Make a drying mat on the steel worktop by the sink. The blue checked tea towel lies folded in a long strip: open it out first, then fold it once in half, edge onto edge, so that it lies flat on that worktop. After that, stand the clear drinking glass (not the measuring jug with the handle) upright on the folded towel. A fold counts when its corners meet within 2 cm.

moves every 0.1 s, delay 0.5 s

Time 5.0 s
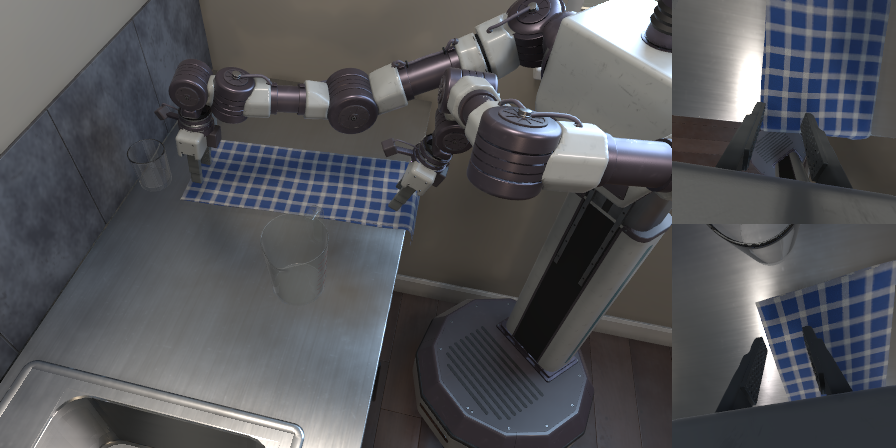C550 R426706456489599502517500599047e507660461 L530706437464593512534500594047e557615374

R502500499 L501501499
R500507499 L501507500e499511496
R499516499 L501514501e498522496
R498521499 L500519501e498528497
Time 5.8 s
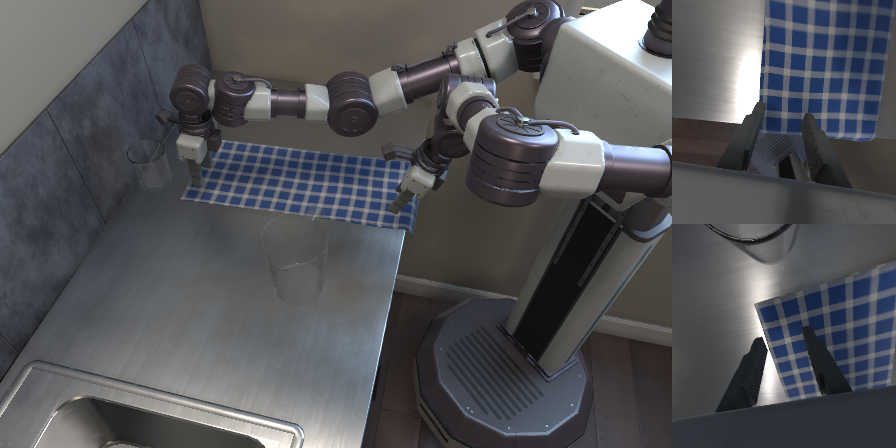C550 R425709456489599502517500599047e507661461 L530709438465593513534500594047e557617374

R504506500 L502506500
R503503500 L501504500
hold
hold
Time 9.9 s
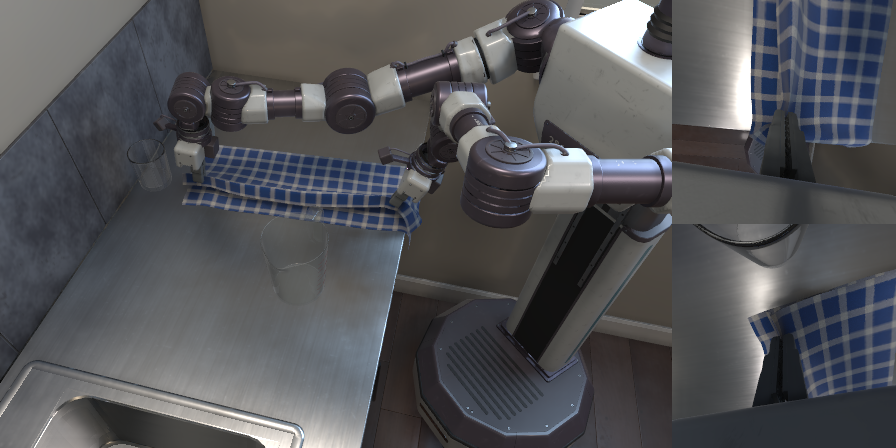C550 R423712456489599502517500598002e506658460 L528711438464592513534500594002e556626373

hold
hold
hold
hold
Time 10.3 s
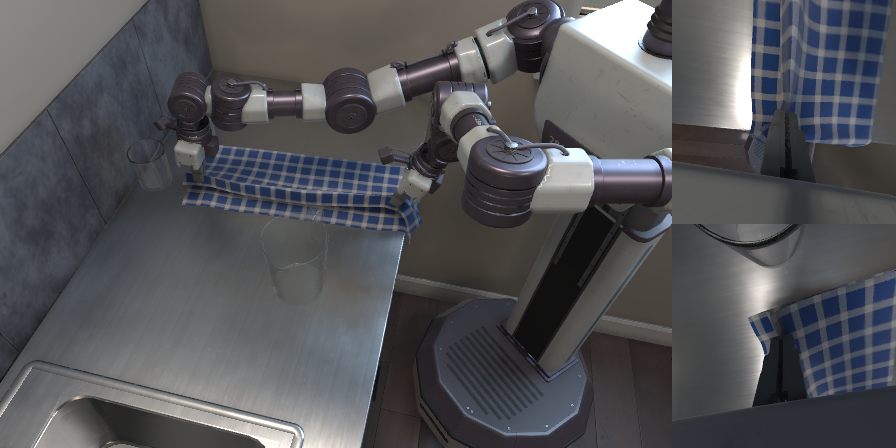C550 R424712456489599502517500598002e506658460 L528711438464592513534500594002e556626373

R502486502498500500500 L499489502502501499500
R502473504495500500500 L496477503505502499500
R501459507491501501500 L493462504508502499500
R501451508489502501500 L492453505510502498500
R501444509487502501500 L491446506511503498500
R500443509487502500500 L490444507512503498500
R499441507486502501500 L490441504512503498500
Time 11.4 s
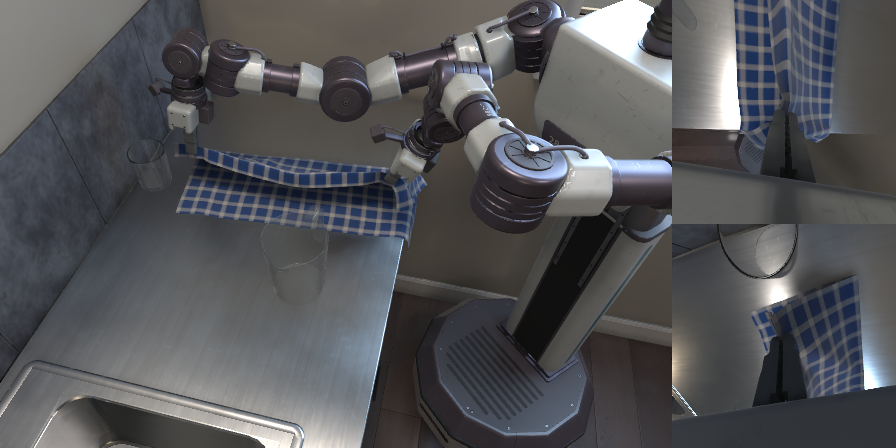C550 R423689459487598484519518596002e503649465 L524689441468590529538484591002e558616362

R496443477484504506500 L494445474503499499500
R496445474484504507500 L494447471502499499500
R495446474485504507500 L494448470502498499500e519468489
R495447474485504507500 L494449470e522464493
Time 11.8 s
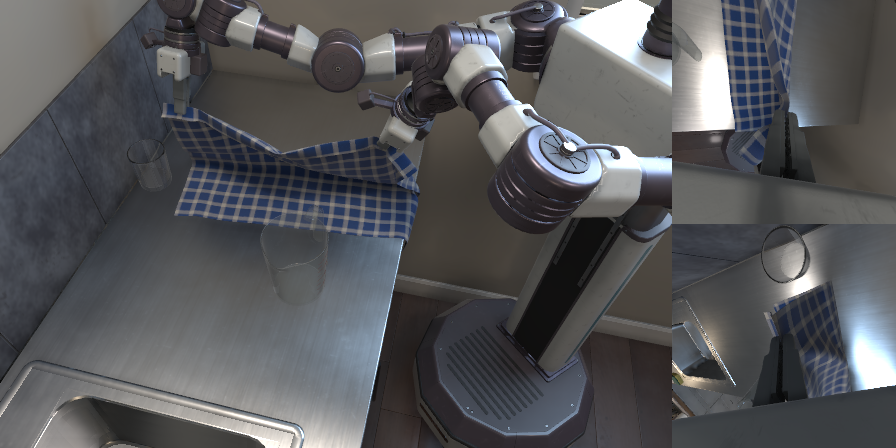C550 R421666460482592465522538590002e501636467 L519666440472587541540472587002e563603354

R496448474485504507500 L495450471501498500500e521467497
R497452477486503506500 L496455473501498500500
R497458478487502506500 L496460475
R497464481488503505500 L495466477502499500500
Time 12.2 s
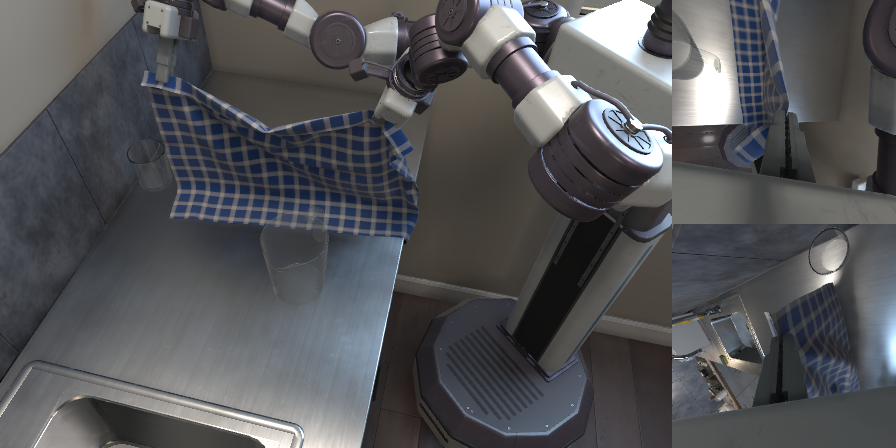C550 R418643451473581447522558578002e501625464 L515644430472585545538467587002e570590348

R497473483490503505500 L496474480504499501500
R500494490 L499495488506500502500
R502516497499501502500 L502516496508501503500
R503529504503501500500 L503529503508502503500
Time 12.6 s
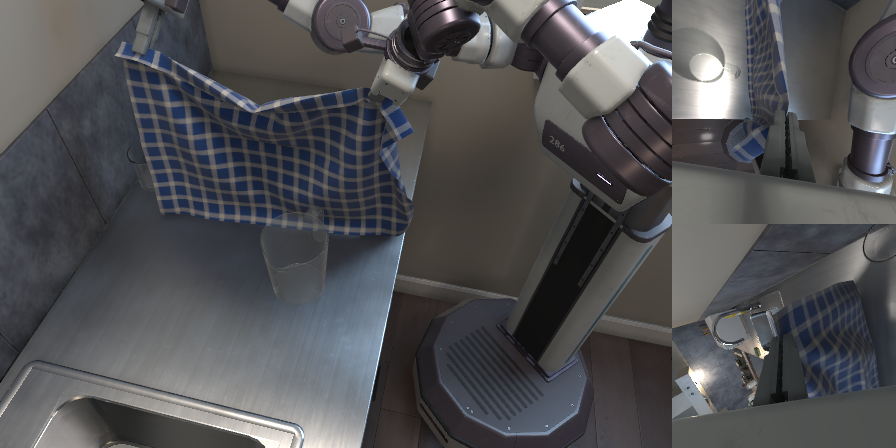C550 R415623441464566434520574564002e502616460 L513624418472585545535465587002e579578347

R502533508504500499500 L504531508507502503500e489540476
R505533513505499498500 L506532514506502503500
R508535519506500498500 L509534519506502502500
R510536525507500498500 L511535525506503502500
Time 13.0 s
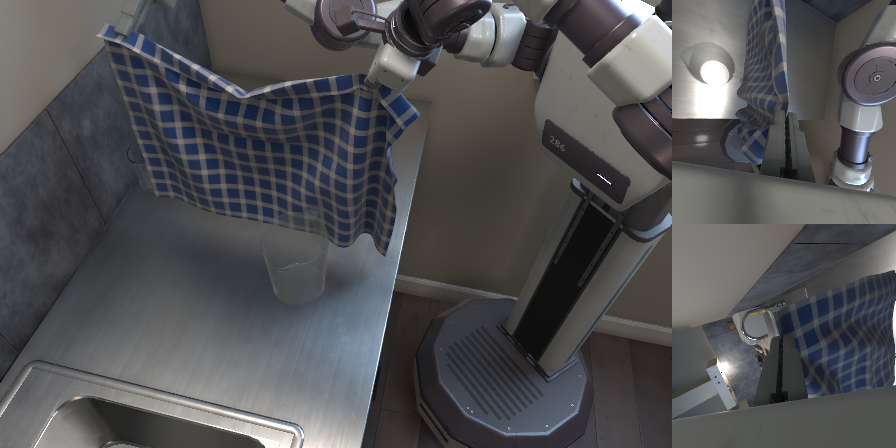C550 R414616436459557429517582555002e503615457 L511617412470582549535462585002e581577344

R511539531508499498500 L513538530506503502500
R512541537508499498500 L513540535506503502500
R513542541508499497500 L514540540506503501500
R514542543508499497500 L515540543505503501500
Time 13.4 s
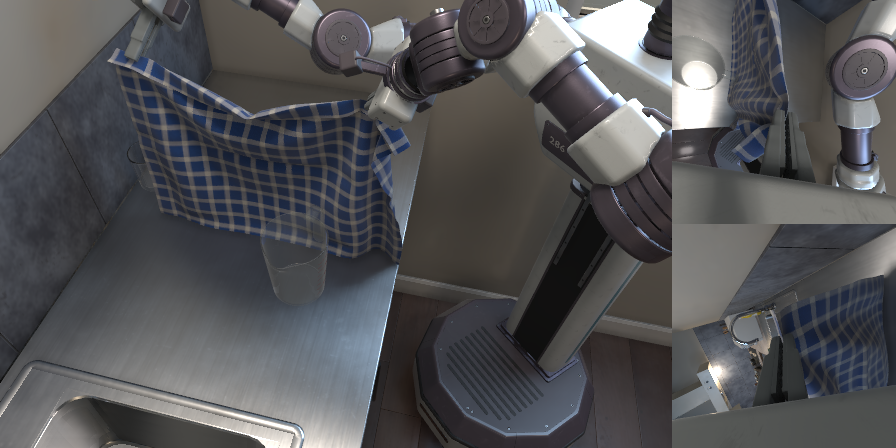C550 R414629438459561432518579559002e502625455 L512630415469575558539455580002e577593333

R514540544508499497500 L516539543505503501500
R515539544509500497500 L516538543505503501500
R515539544509500497500 L516538543505503501500
R515539544509499497500 L516538543505503502500
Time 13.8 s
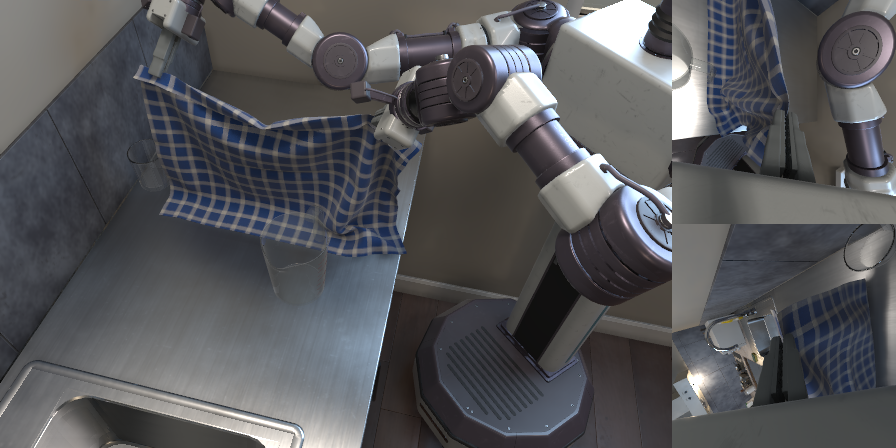C550 R418647452461569439520571568002e502640461 L516647428469569566544449574002e571612332

R514539544508499497500 L516538543505503502500
R514539543508499497500 L516538542505503501500
R514538543509499497500 L515537541505503501500
R514538542509499497500 L515537540505503502500
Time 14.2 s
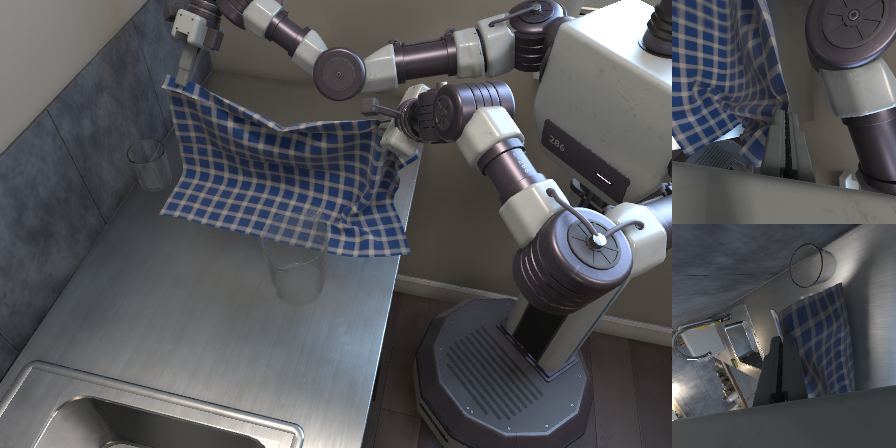C550 R422662468465576446522563574002e503648467 L521661444472565571547445569002e566623338

R514537541508500497500 L514537540505503502500
R513536540508500497500 L514536538505502502500
R512536538508499497500 L513534536505502502500
R511536535508499497500 L513533533505502502500
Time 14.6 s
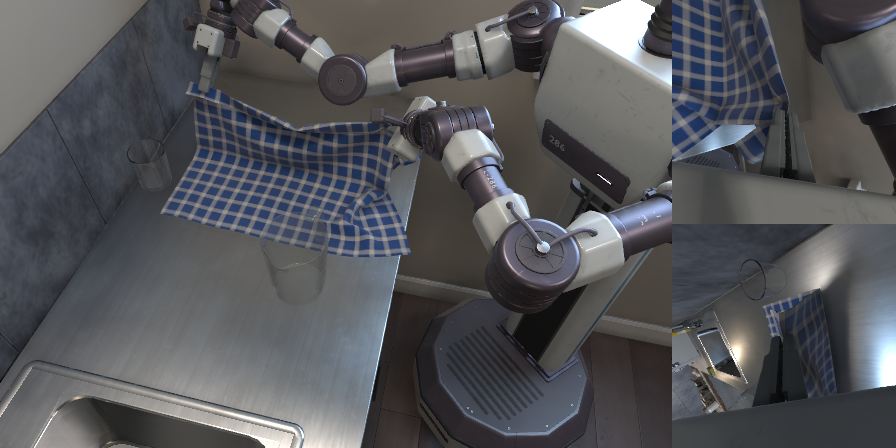C550 R428680488469584455523552582002e507659479 L528679464474559577551441563002e562644351

R511535533508500497500 L511533531505502502500
R510533529508500497500 L511532528506502502500
R509530527508499498500 L510529524506502503500
R507524521507499498500 L508523519504502502500
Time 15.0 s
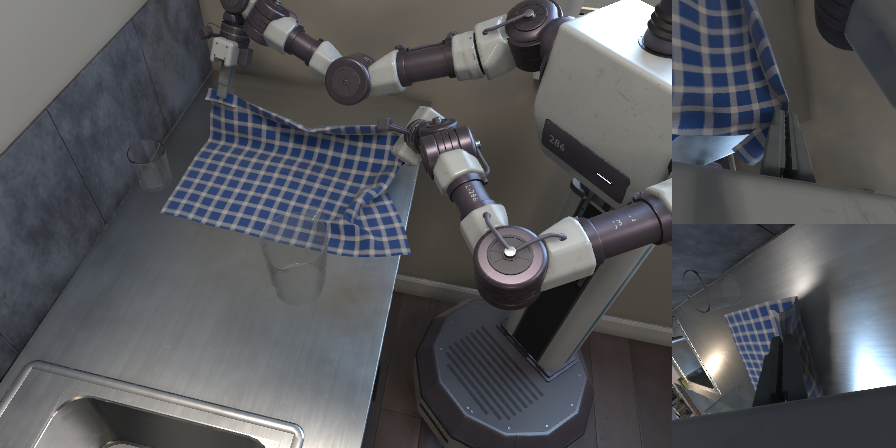C550 R432694503473589464525543587002e510663485 L533692478476554581554438557002e562656359

R506517515505500499519 L506517513503501502518
R505506507 L504506505
R504497503501500500500 L503497499
R503493501 L502493498
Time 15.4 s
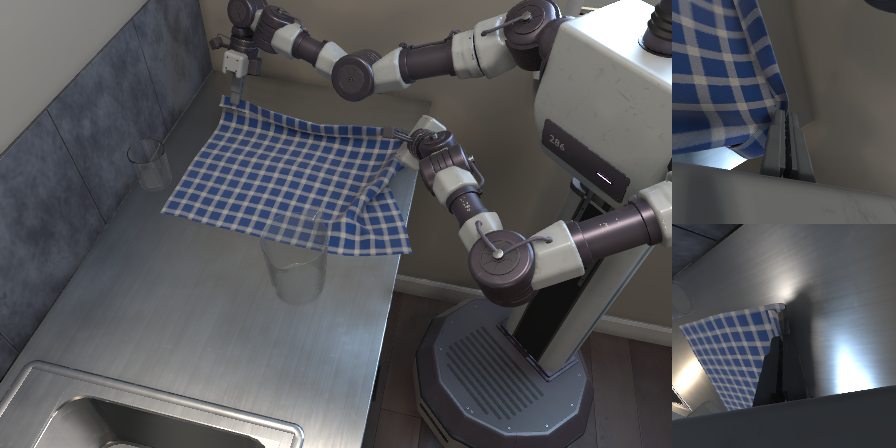C550 R436709517477593473525533591002e513666493 L537706492477547585557435551002e567671369

R503495502 L502495500
R504495506 L502495503502500501500
R505493511 L502493506505500502500
R507489515 L504489509508500503500
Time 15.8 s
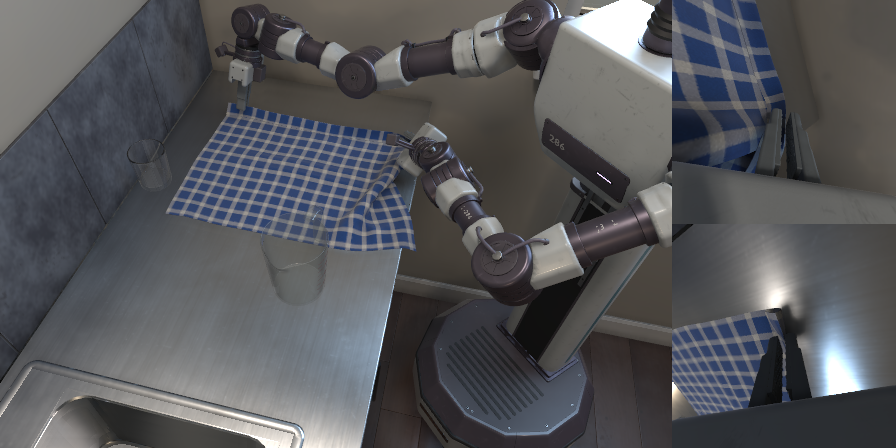C550 R438717524479596479525526593015e515667497 L540713498478543588559435547017e570677373

R508484516499500500500 L505484510511500504500e507511502
R506477513 L504477508515499505500e511515499
R504473507 L503472504518499506500
R503475502 L502474501517499506500
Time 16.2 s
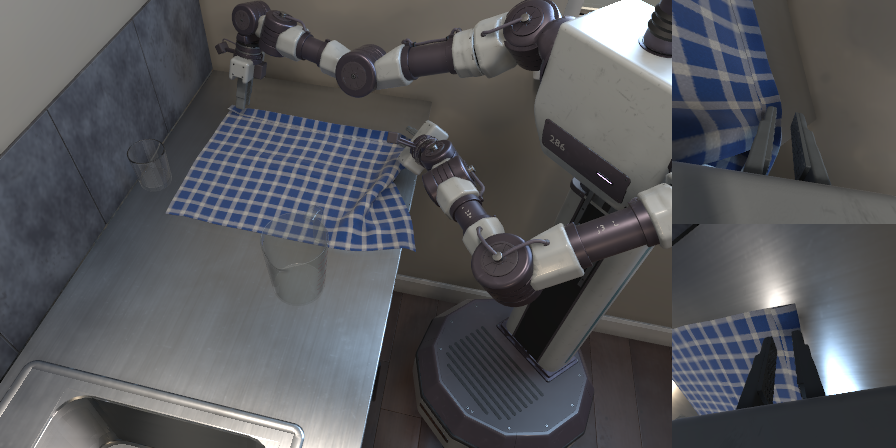C550 R439715526480596479525526593021e515666499 L540710498477541588560434546020e571678373

R503480500499500500500 L501478500514500505500
R503489500 L501488499509500503500
R502495500 L501495500
R502498499
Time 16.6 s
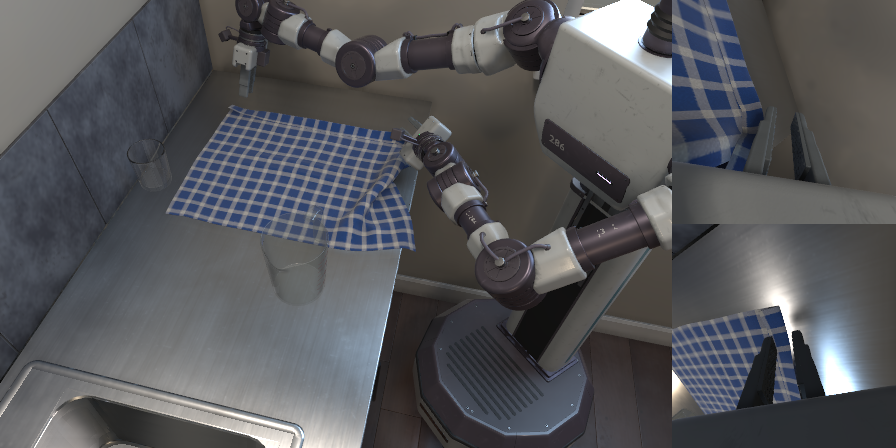C550 R440708532480595478525527593021e515661502 L541703502475524594563431535020e575684373

L501498500
hold
hold
hold
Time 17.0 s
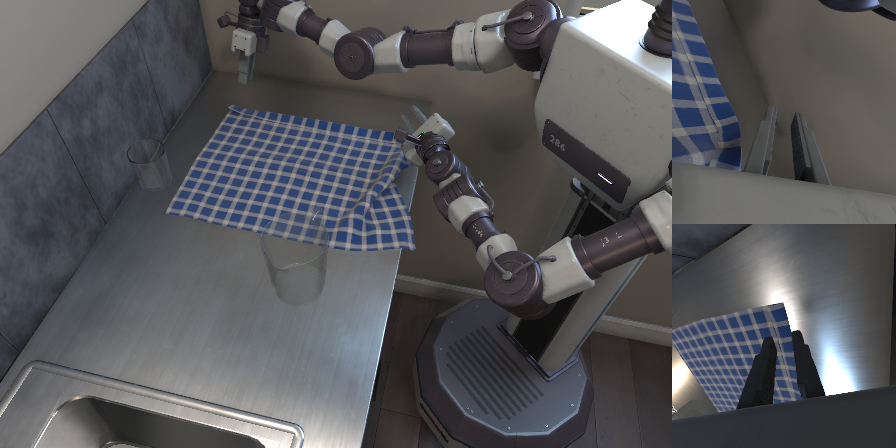C550 R441702532480595477525527593021e514659503 L541697502474507596567430523020e579688372

hold
R502498498
hold
hold
hold
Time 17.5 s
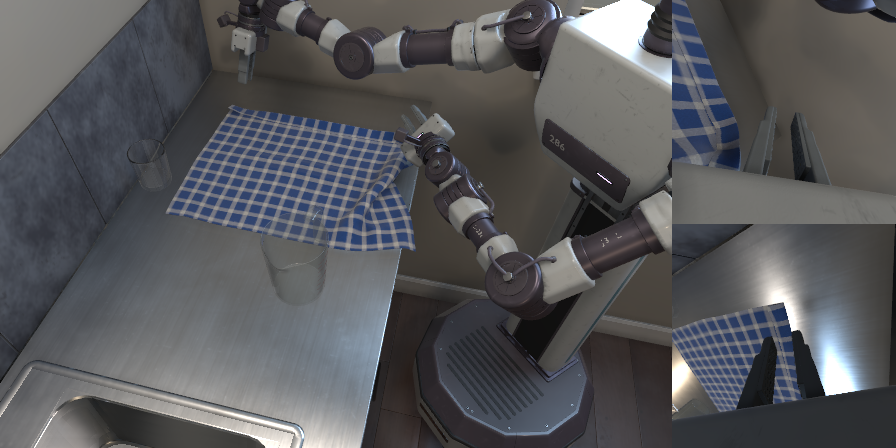C550 R440702532480595477525527593021e514659503 L541696502474506596567429523020e579688372

R499503496503500500479 L500502486492499500517
R496507493506500500500 L497505471484498500500
R493509489509500501500 L493507457476498500500
R492509486511500502500 L491509451471498499500
R492509487512500502500 L490509448468498499500
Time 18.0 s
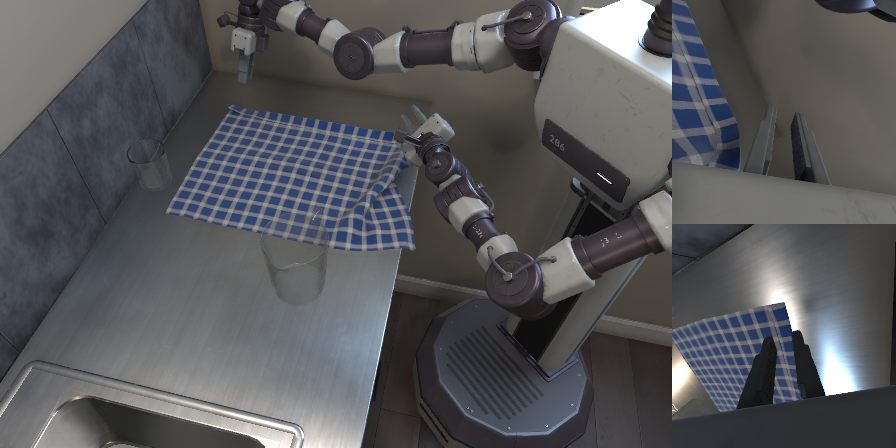C550 R440702532480595477525527593021e514659503 L541696502474506596567429523020e578688372

R492509488512500501500 L490509447467498499500
R492509488512500501500 L490510447466499499500
R492509488512500501500 L489510446466499498500
R491509487511500502500 L489509446466499498500
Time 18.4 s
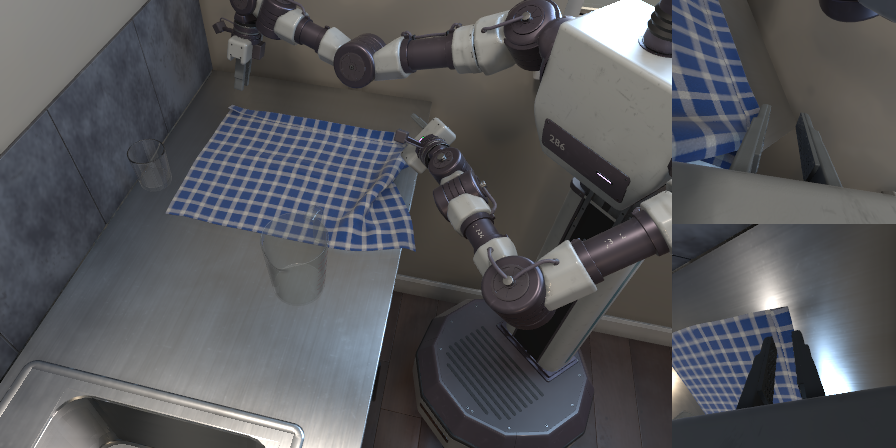C550 R437705528479597488525517595021e514664498 L538699487471534589566439544037e570674360

R491508488511500502500 L490508446467499498500e488436525
R493507489510500501500 L492507452471499498500e491449526
R496504492508500501500 L494506462477499498500e496465523
R498501495 L497503477486499499500e498483515
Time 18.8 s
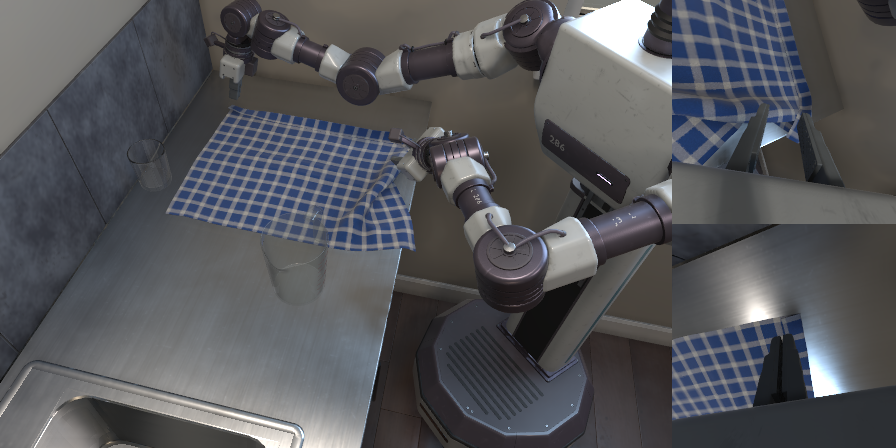C550 R433710523478597505525500597000e515669494 L533703466470570565564465568037e560647358

hold
L502499498498500500500
hold
hold
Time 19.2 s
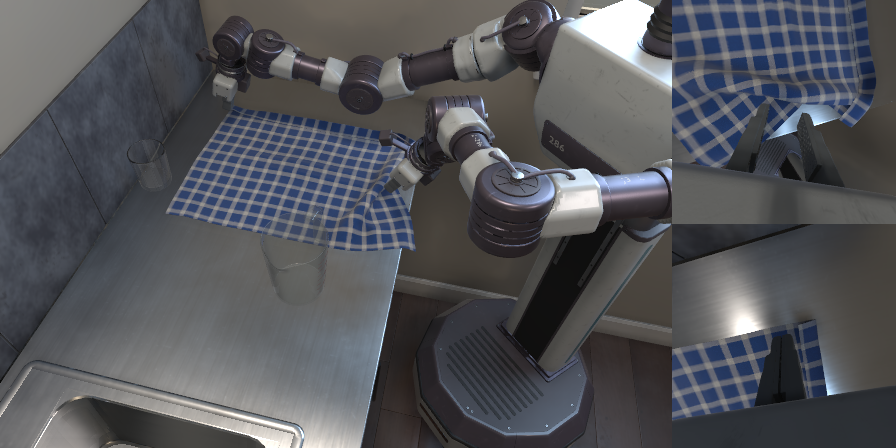C550 R429713519477595519525487596000e516672492 L529706447471590533563492577037e557626365

L501509500
L501519500
R502499499 L500525500
L500524500
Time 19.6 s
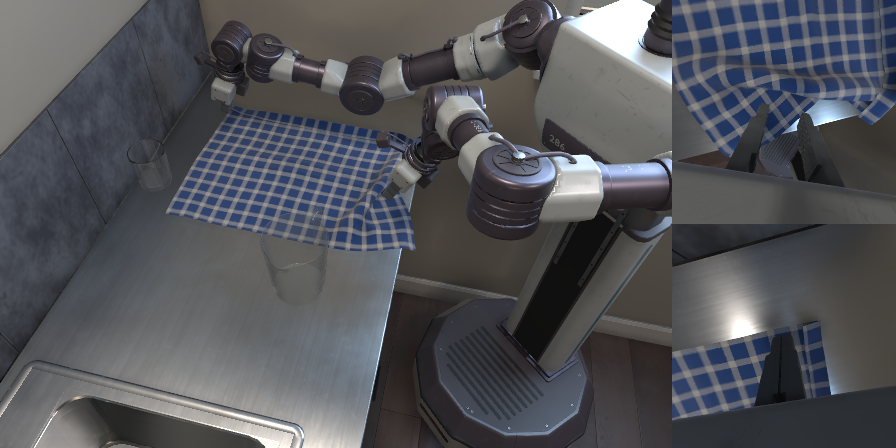C550 R429713519476595520525487596000e516672491 L529707445471592528563496578037e556625367

L501518500
L502511500
L502508499
L502507499
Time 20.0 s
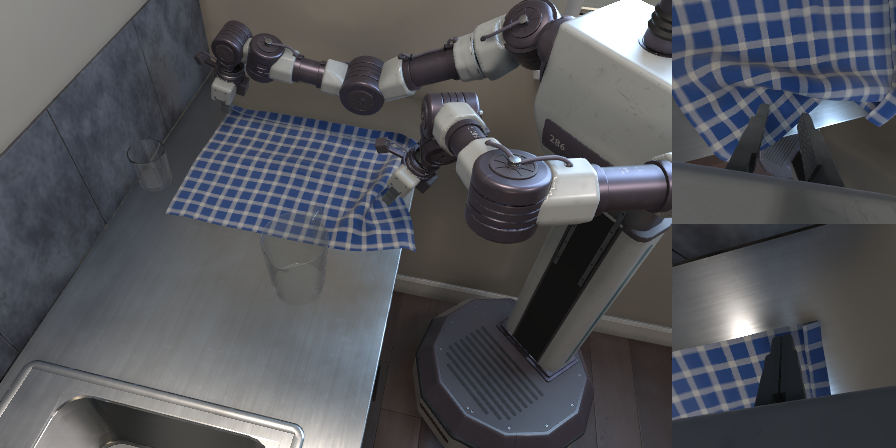C550 R429713519476595519525487596000e516672491 L528713445472592528563496578037e556629368

hold
hold
hold
hold
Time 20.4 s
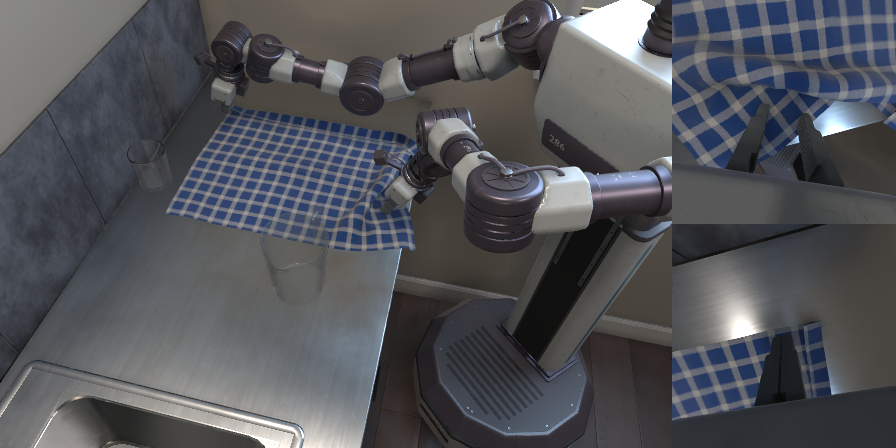C550 R429713519476595519525487596000e516672491 L528719445472592528563496578037e556633368

hold
R502506500 L502503500
R502514501501500500500 L502501500500500499490
R502518502 L502502500500500499490
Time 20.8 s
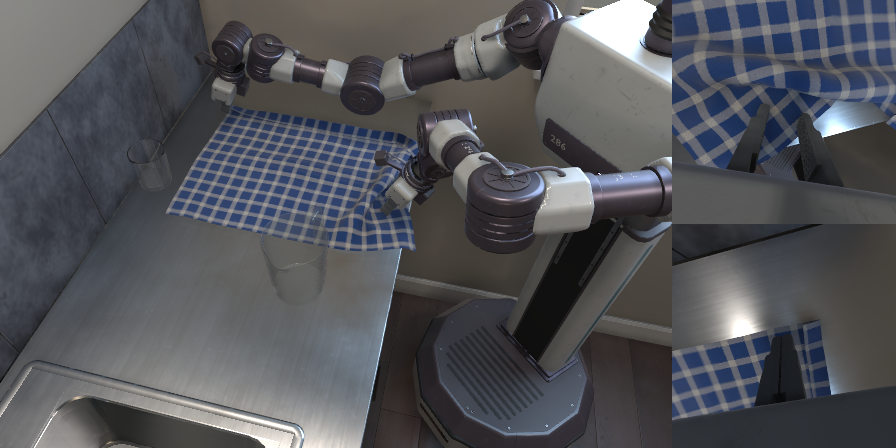C550 R429713519476595519525487596000e516672491 L528719445471591528563497578036e556634368

R503514503 L501502500501500499490
R504507506 L502501500501500499493
R504501508 L502501500501500500490
R504498509 L502501501
R505497509 L501501501500500500492
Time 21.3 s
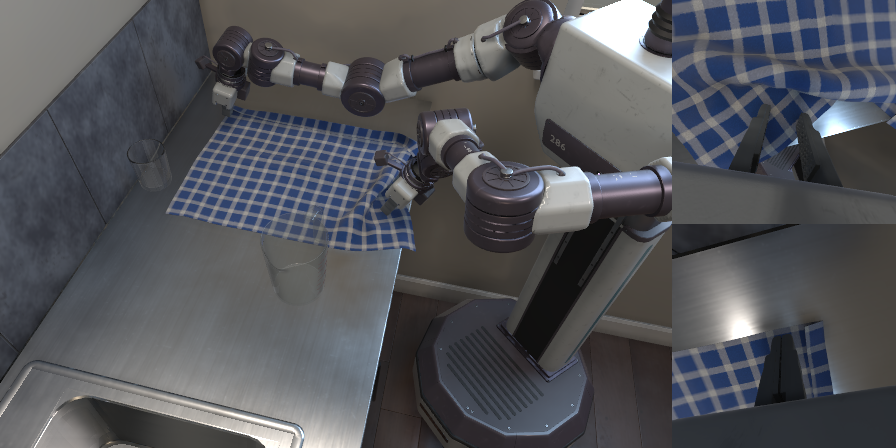C550 R429718519477595520525486596000e516673491 L528719445471592527563497578027e556634369

R505495510 L501502500
R504493510 L501501500500500500495
R505492511 L501501500
R505491512 L501501500
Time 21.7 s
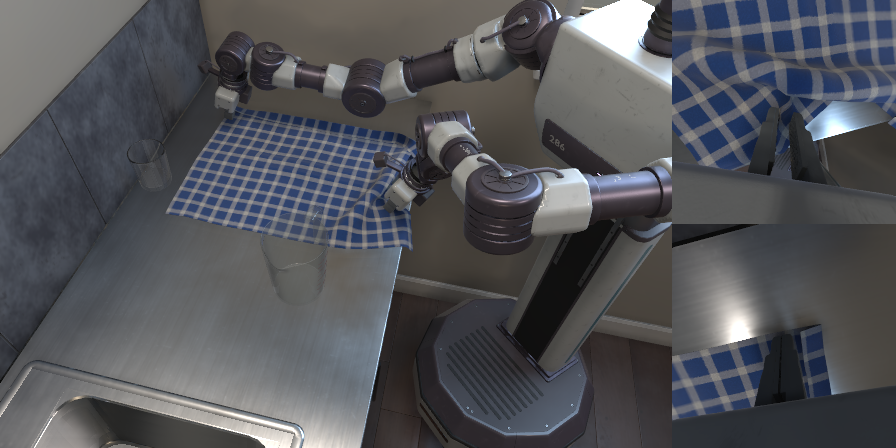C550 R430720522476595520525486596000e517674492 L528720445471592528563496578015e556634368

R507494513
R508499511
R513503506 L502497499
R519504500 L504494498
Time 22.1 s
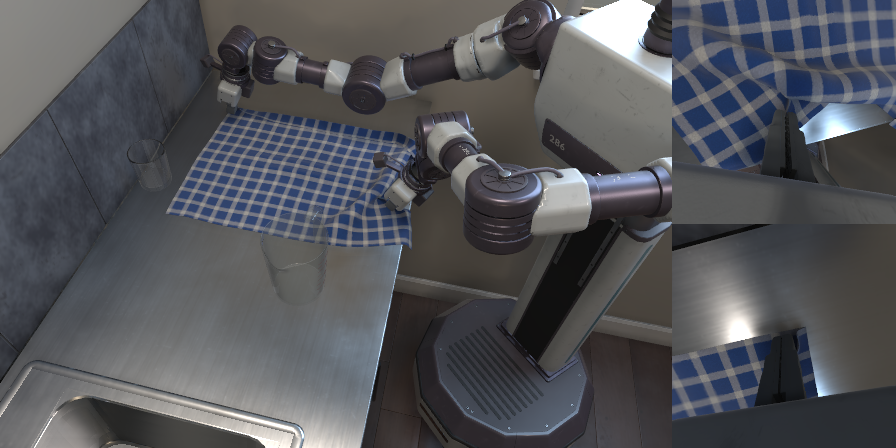C550 R431719526476595520525486596000e518673494 L528720445471592528563496577002e556635369

R527504494 L510492496
R533502492 L516493493
R536501490 L521495490
R537500490 L523498488
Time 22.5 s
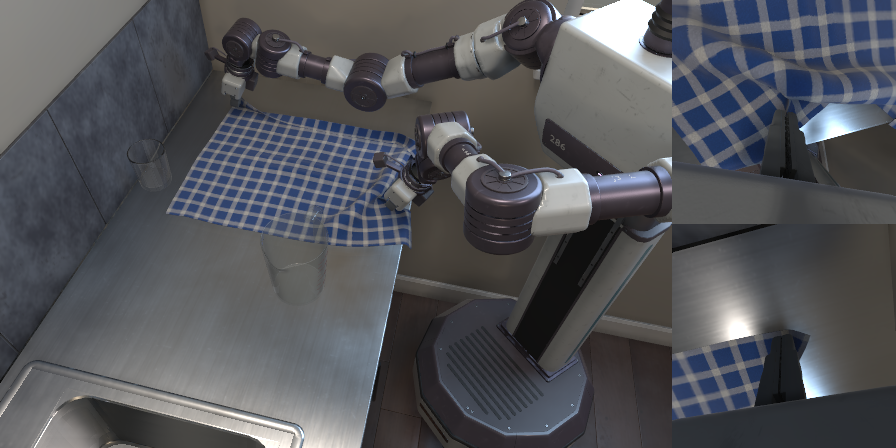C550 R434718531476595520525486596000e519675497 L528720445471592528563496577002e556635368

R535500491 L522500489
R531500493 L520502490
R520500496 L513501494
hold
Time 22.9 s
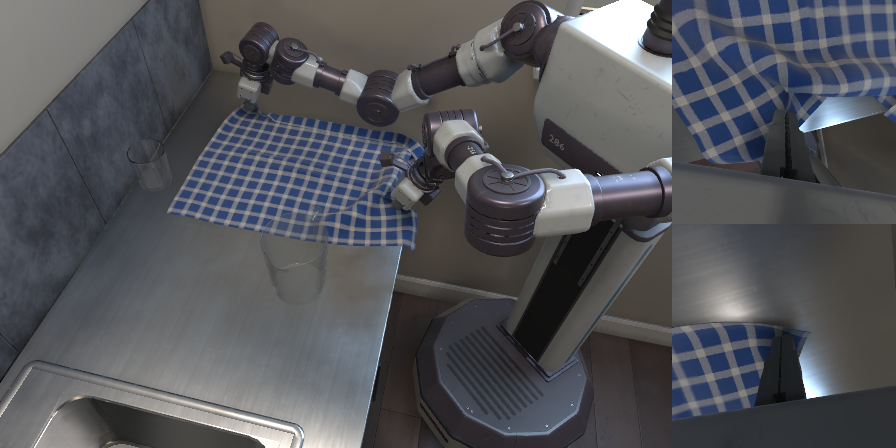C550 R445719528476595520525486596000e529687496 L533718443471592528563496577002e557633365

R502499499
hold
hold
hold
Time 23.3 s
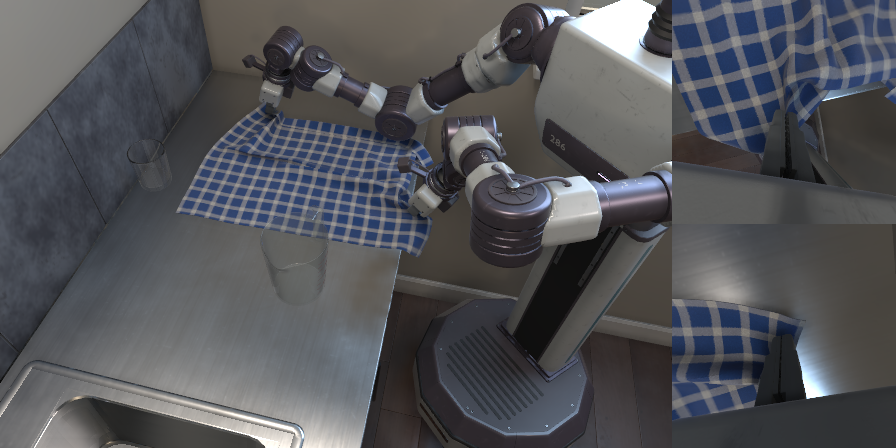C550 R457720525476595520525486596000e538695496 L540718439471592528563496577002e557633362

hold
R501499500
R500499500
hold
